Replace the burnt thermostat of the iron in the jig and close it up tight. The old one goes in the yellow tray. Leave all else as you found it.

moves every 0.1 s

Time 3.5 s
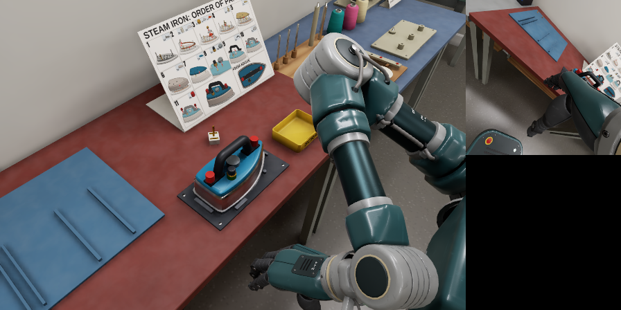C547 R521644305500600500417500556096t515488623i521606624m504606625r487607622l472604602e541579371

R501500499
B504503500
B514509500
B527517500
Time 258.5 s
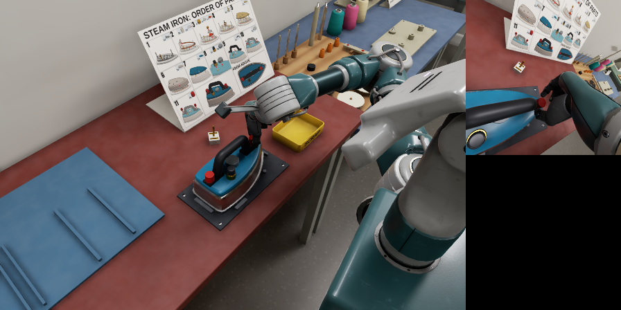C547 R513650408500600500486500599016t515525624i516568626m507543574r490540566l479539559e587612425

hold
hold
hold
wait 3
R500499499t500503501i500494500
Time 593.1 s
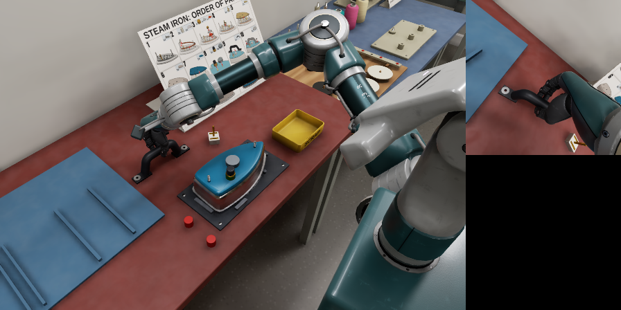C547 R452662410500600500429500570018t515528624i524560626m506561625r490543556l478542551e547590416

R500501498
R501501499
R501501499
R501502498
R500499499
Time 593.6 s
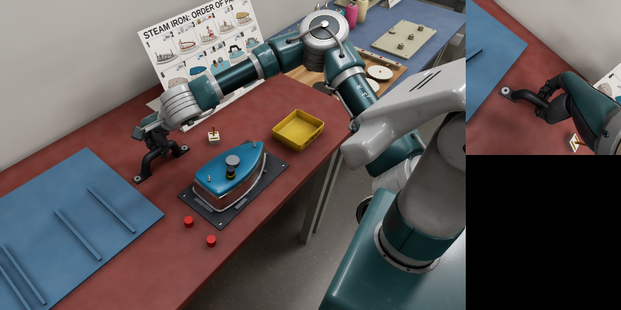C547 R452662409500600500429500570017t515528624i524560626m506561625r490543556l478542551e547590416

hold
hold
hold
hold
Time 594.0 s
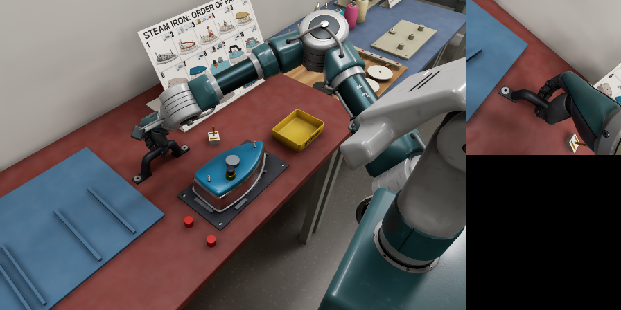C547 R452662410500600500428500570017t515528624i524560626m506561625r490543556l478542551e547590416

hold
Rt501510497i499494498m500497499
R501500498t500501500i500499500m500499500
Rt500499500i500501500m500501500
Rt500499500i500502500m500502500
R500500499t500498500i500502500m500502500
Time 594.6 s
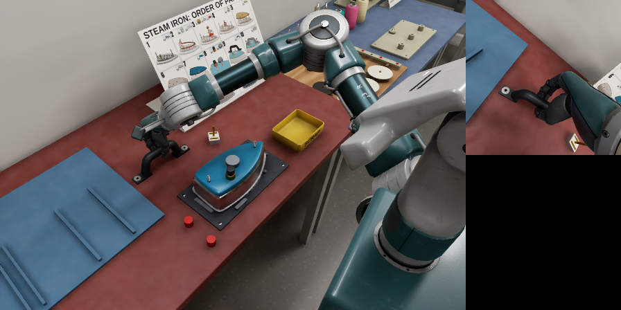C547 R452662409500600500429500570022t515526625i524562626m507563625r490543556l478542551e547590416

Rt500498500i500502500m500503500
Rt500493500i500510500m500508500r500499502l500499501
Rt500490500i500513500m500512500r500499504l501498505
Rt500494500r500497505l500499504
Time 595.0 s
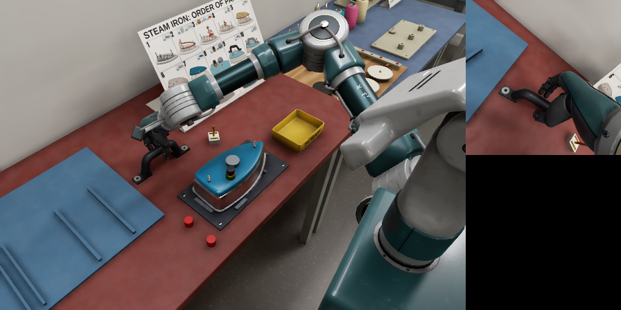C547 R452662409500600500428500570040t515518625i524574626m507573625r490542559l479540554e547590416

Rr500498506l501498504
Rr500500504l501498503
Rr500501503l501499503
Rr500500502l500500502
hold
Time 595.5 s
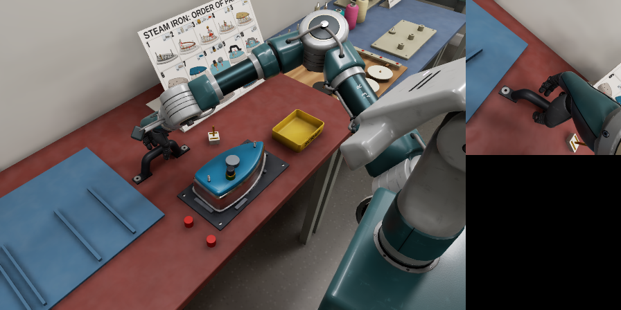C547 R452662409500600500428500570044t515517625i524576626m507576625r490540565l479539558e547590416

Rr500499501l500500501
Rr500500501l500500501
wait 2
R500494499
R500488499
R500481498
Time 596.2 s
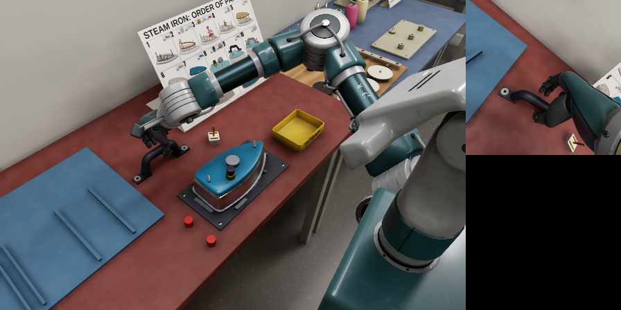C547 R452660410500600500428500570044t515517625i524576626m507576625r490540566l479539559e547589416

R501476497
R505471495
R511470493
R519475488
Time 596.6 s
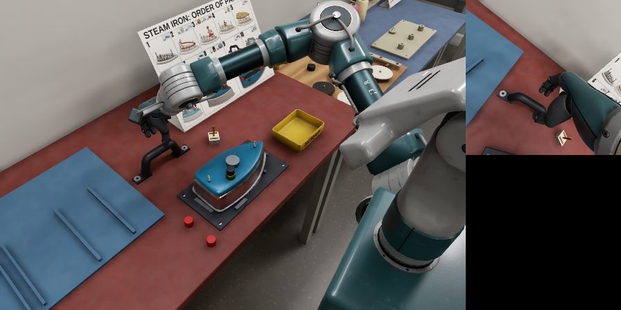C547 R454649408500600500429500570044t515517625i524576626m507576625r490540566l479539559e551585415

R526482483
R530486481e522490501
R530487481
R530488481
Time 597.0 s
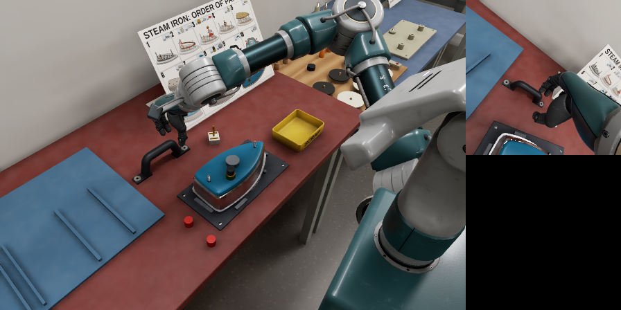C547 R466642401499600500429500570044t515517625i524576626m507576625r490540566l479539559e561580416

R530490481
R530491481
R530493481
R531496480e520496500
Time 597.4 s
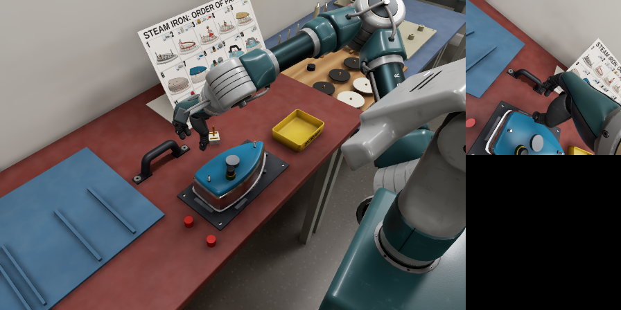C547 R479638393500600500429500570044t515517625i524576626m507576625r490540566l479539559e570579416

R531498480
R532498480
R532499481
R527503484
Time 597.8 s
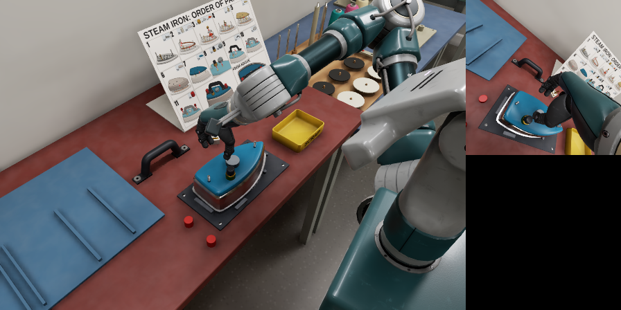C547 R493637385499600500428500570044t515517625i524576626m507576625r490540566l479539559e578578417

R519508487
R510511492
R503511496
R500507498
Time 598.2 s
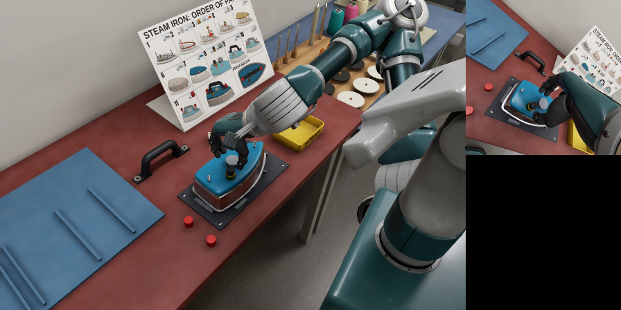C547 R498641382500600500429500570044t515517625i524576626m507576625r490540566l479539559e580580417

hold
hold
hold
Rt500499500i500502500
Rt500493501i498509501m499491497
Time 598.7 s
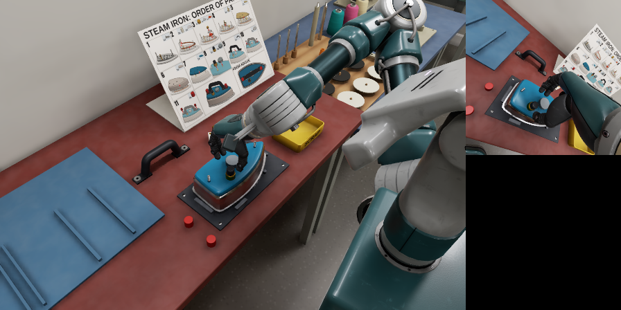C547 R498642382500600500428500570045t515517625i524578626m507575625r490540566l479539559e579580417

Rt500483501i495519501m498477480
Rt500476499i493524498m499471462
Rt500478497i494518496m501480458
Rm501492476
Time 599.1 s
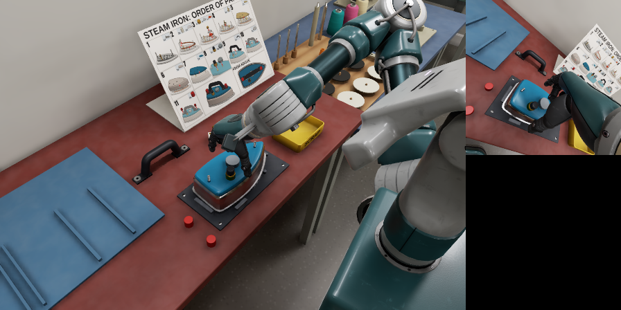C547 R498642382500600500429500570068t515491624i516603624m506544582r490540566l479539559e579580417

Ri498504499m501497491
Rm500500495
hold
hold
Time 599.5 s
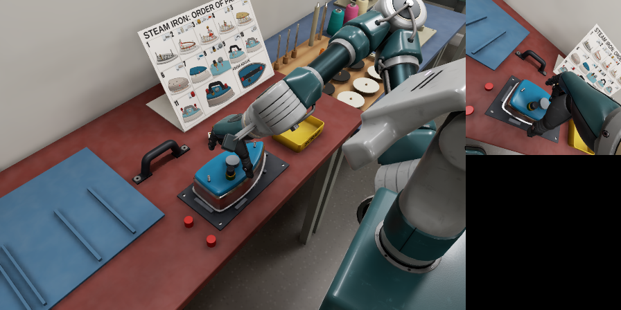C547 R498642382500600500428500570072t515487623i515606624m506544575r490540566l479539559e579580417

R501501499t500511502i500489502e502498499
R501503499t500517502i500483502
R500504498t500515501i500485501
R500506498t500511500i500489500
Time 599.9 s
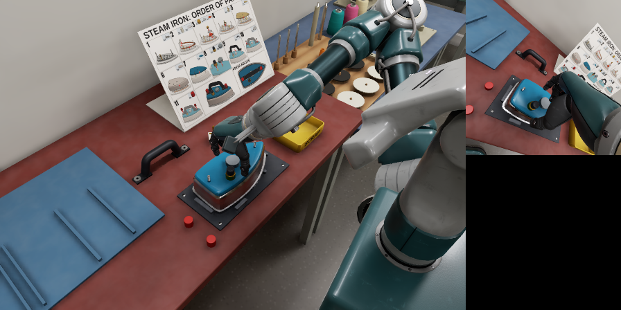C547 R498644382500600500428500570047t515504625i515589626m506544575r490540566l479539559e579580417

R500506499t500510500i500489500
R500505499t500513500i500489500
R500505498t500511500i500489500
R501505498t500509500i500495500
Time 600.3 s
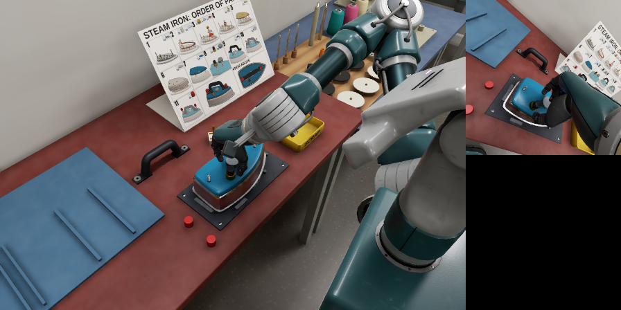C547 R498646382500600500429500570027t515518625i515575626m506544574r490540566l479539559e578580418

R501505499t500502500i500496500
R500505499t500502500
R500506499t500502499i500494499m500500499
R500506498t501509498i501489498m500500497r500500498l500501498
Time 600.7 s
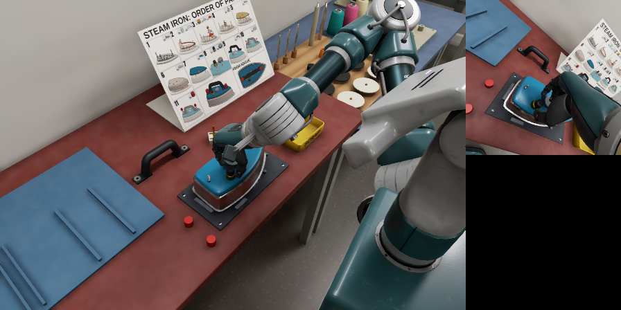C547 R499649382500600500428500570021t515521624i515570625m506544574r490540566l479539559e577582418

R500505498500501500500t500501500i499500500m501500500r499500500l500500501
R500505499i499504501m500500501r500500501l500500501
R500505499m500500502r500500501
R501503499i500502500
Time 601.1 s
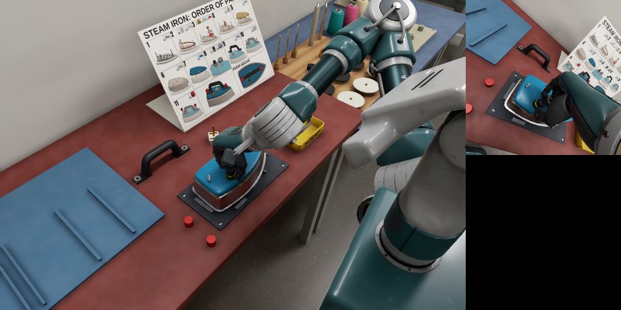C547 R498651382500600500429500570021t515522624i515572626m506544574r490540566l479539560e576582419

R500501499
R500500499
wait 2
Rt500505500i500495500
Rt500506500
